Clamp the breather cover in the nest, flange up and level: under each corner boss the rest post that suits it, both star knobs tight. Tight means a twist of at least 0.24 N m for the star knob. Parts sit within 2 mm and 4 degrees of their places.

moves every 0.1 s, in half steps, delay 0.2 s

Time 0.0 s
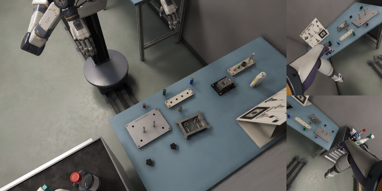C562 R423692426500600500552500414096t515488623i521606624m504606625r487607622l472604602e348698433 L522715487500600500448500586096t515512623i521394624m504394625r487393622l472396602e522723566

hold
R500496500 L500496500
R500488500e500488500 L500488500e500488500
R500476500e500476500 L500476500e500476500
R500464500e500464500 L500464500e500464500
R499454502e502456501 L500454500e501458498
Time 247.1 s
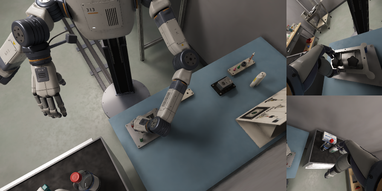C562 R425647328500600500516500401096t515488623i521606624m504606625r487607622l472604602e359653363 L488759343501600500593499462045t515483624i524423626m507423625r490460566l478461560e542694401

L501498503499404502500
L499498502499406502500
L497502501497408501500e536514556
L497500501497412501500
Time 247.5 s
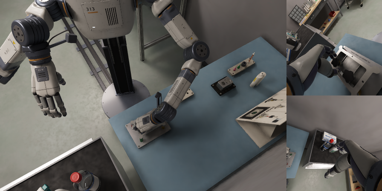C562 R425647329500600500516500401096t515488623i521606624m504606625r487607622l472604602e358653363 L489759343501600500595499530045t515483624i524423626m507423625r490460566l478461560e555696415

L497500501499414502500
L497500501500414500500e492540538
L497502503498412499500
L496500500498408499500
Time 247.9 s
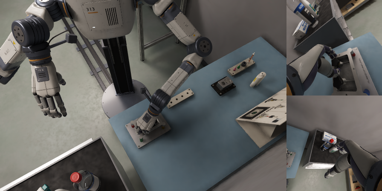C562 R425647328500600500516500401096t515488623i521606624m504606625r487607622l472604602e358653363 L488759344500600501559499581045t515483624i524423626m507423625r490460566l478461560e557702424

L498500499498404499500
L498500499498402499500
L498500499501404498500
L498502499501402498500e405548481
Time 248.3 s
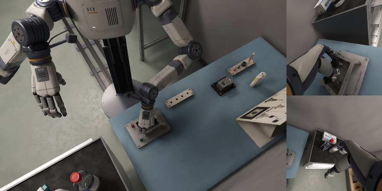C562 R425647329500600500516500401096t515488623i521606624m504606625r487607622l472604602e358653363 L488759343500600499496501600045t515483624i524423626m507423625r490460566l478461560e545715428

L498502499501402498500
L498502499501402498500
L497500501501406498500t500499500i500502500m500501500
L497500501502424496500t500494499i500504499m500503499r500500499l501500499e418506467
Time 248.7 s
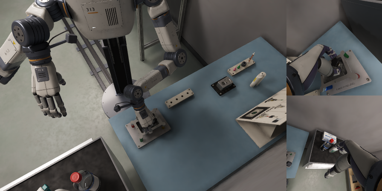C562 R425647328500600500516500401096t515488623i521606624m504606625r487607622l472604602e358653363 L488759343499600499432500573045t515483624i524423626m507423625r490460566l478461560e526723425

L497502501503446497500t500499500i500501500m500501500r499500500l501500500
L497502501503472499500m500501500
Lr500500501
L499500502501498498500
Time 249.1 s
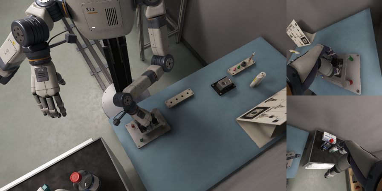C562 R425647328500600500516500401096t515488623i521606624m504606625r487607622l472604602e358653363 L487759343500600500408500540041t515481624i524425625m507425625r490460566l479461560e513724420

Lt500499500i500501500m500501500
L500500500500500500500t500493499i499504499m500503499r500500499l500500499
Lt500496500i500504500m500504500r500500499l500499500
Lt500491499i500505499m500504499l500500499
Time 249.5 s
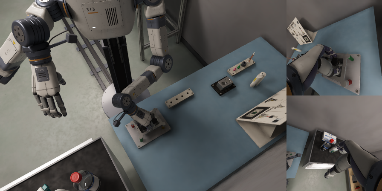C562 R425647328500600500516500401096t515488623i521606624m504606625r487607622l472604602e358653363 L487759343501600500408501539039t515480624i524426625m507426625r490460566l479461560e513724420

L500500500t500502500i500499500m500499500r500500501l500500501
Lt500492498i500504499m500504499r500500499l500500499
Lt501488498i499507499m500506499r500500497l500500497
Lt502480495i499511498m499510497l501500497
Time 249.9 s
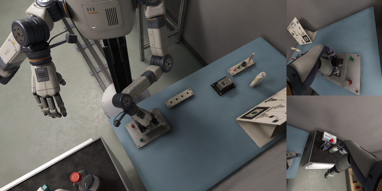C562 R425647328500600500516500401096t515488623i521606624m504606625r487607622l472604602e358653363 L488759343501600500408501539032t515475623i524429625m507428624r490460566l479461559e513724420

Lt502481494i499511498m499510497r500500497l501499497
Lr500500497l501499498
Lt502480494i499512497m500512497l500500498
Li498513497r500500497l500500498
Lt502479493m500512496l500500498
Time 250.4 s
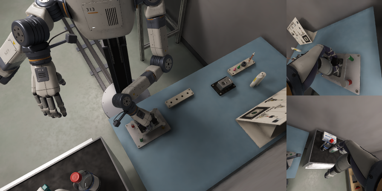C562 R425647328500600500516500401096t515488623i521606624m504606625r487607622l472604602e358653363 L487759343501600500408501539025t515470623i524431625m506431624r490460561l479460555e513724420

Lm500512496r500499497l500499498
hold
hold
L500500500500516500500r499499498l500499498
L500500500500534500500
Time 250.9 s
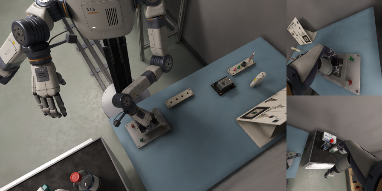C562 R425647328500600500516500401096t515488623i521606624m504606625r487607622l472604602e358653363 L488759343501600500408501539024t515471623i524432625m506431625r490459558l479459553e513724420

L500500500500552500500
L500500500500566500500r500498499e571490522
L500500500500574500500
L500500500502576501500
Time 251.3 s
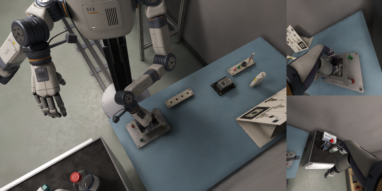C562 R425647329500600500516500401096t515488623i521606624m504606625r487607622l472604602e358653363 L488759343501600500422501563024t515471623i524432625m506431625r490458556l478458551e523723423

L500500500502576501500
L501500498499576502500e578466516
L501500498499576502500
L501500498500576500500
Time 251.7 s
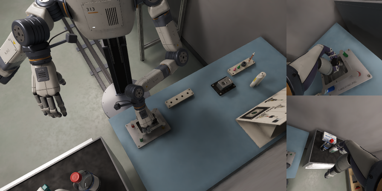C562 R425647329500600500516500401096t515488623i521606624m504606625r487607622l472604602e358653363 L488759344501600500467500594024t515471624i524433625m506432625r490457556l478458551e539718427

L501500498500576500500
L499500497499576502500
L499502497501576503500
L499502497502576501500
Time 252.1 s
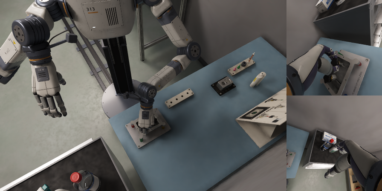C562 R426647329500600500516500401096t515488623i521606624m504606625r487607622l472604602e358653363 L488759344501600500522500598024t515471624i524433625m506432625r490457556l478458551e552709427

L499502497502574501500
L501502498502574501500
L499502497500576500500t501476492i499510497m500510497
L499504497500576500500
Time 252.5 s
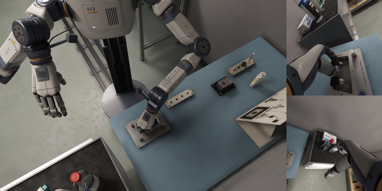C562 R426647329500600500516500401096t515488623i521606624m504606625r487607622l472604602e358653363 L488759344501600500570500572024t516472624i524433625m506433625r490457556l478458551e558699421

L499502497502576501500
L499502497502578501500
L497502497502578501500
L497502497502578501500
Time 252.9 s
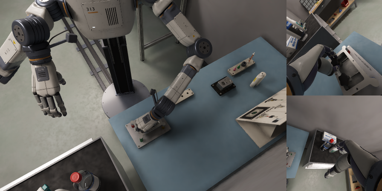C562 R425647329500600500516500401096t515488623i521606624m504606625r487607622l472604602e358653363 L489759343500600499597500525024t516472624i524433625m506433625r490457556l478458551e554696413

L497502497501578498500
L496502498501578498500
L495504498501576498500
L495504498503578499500e432478442
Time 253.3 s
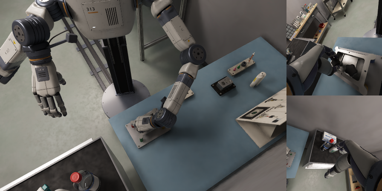C562 R426647329500600500516500401096t515488623i521606624m504606625r487607622l472604602e358653363 L489759343500600499595500470024t517472624i524433625m506433625r490457556l478458551e543694402

L495502498503578497500
L495502498502574496500
L495502498501562498500t498477492
L496502498501546498500
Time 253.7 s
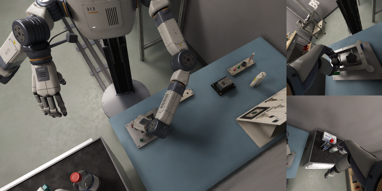C562 R426647329500600500516500401096t515488623i521606624m504606625r487607622l472604602e358653363 L489759343499600500566500425024t517471624i524433625m506433625r490457556l478458551e530690392

L496502500501526498500
hold
hold
hold
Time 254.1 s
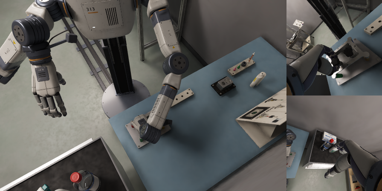C562 R425647329500600500516500401096t515488623i521606624m504606625r487607622l472604602e358653363 L489759343499600499543500410024t517471624i525433625m506433625r490457556l478458551e525689389

Lt498483495i498509498m500508497
Lt499494498i499503499m500503499
Lt500501500i500499500m500499500
Lt500503500i500497500m500497500
Lt500505500i500495500m500495500
Lt498511500i499491500m500491500r500502504l500501504
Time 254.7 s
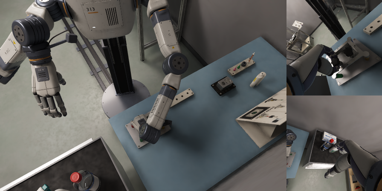C562 R425647329500600500516500401096t515488623i521606624m504606625r487607622l472604602e358653363 L488759343499600499542500409028t517474624i525431625m506431625r490457556l478458551e525689389

Lt498510500i499493500m500494500l500501503
Lt498506500i499497500r500502507l501502506
Lr500500504l500500503
Lr500500503l500500503
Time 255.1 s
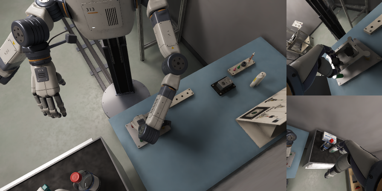C562 R425647328500600500516500401096t515488623i521606624m504606625r487607622l472604602e358653363 L488760343500600500542500409046t515484624i524423625m506423625r490459560l478460554e525689389

Lr500500502l500500502
Lr500500502
L500500500500496500500r500500502
L500498500500480500500r500500502l500500501
L500498500500460500500
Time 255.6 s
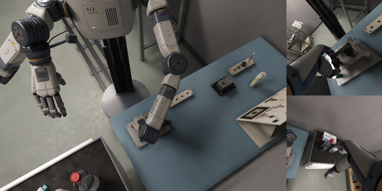C562 R425647328500600500516500401096t515488623i521606624m504606625r487607622l472604602e358653363 L488760343500600500543500410046t515484624i523423625m506423625r490459564l478460558e525689389

L502500501500436500500r500501501e554512531
L502502501500416500500l501501501
L504500502499406502500
L501500503499404502500
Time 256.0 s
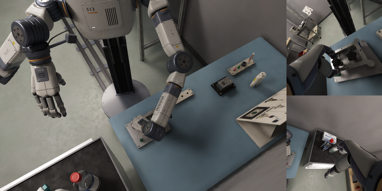C562 R425647328500600500516500401096t515488623i521606624m504606625r487607622l472604602e358653363 L488759343501600500577499436045t515484624i523423625m506423625r490460566l478460559e535691395

L501500503499404502500e577514568
L499500502499404502500
L502500501497404501500
L499502502498406499500
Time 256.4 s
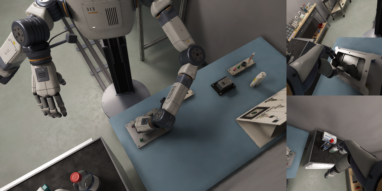C562 R425647328500600500516500401096t515488623i521606624m504606625r487607622l472604602e358653363 L488760343501600500600499500045t515484624i523423625m506423625r490460566l479461560e550695409

L499500502500408500500e535514553
L497500503499414502500
L497500501497418501500
L497500501498416499500
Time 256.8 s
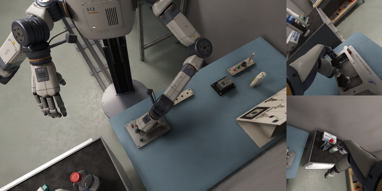C562 R425647329500600500516500401096t515488623i521606624m504606625r487607622l472604602e358653363 L488760343501600501579499561045t515484624i523423625m506423625r490460566l479461560e558698420

L497500501498412499500
L496500500497406501500
L499500497498406499500
L498500499498404499500
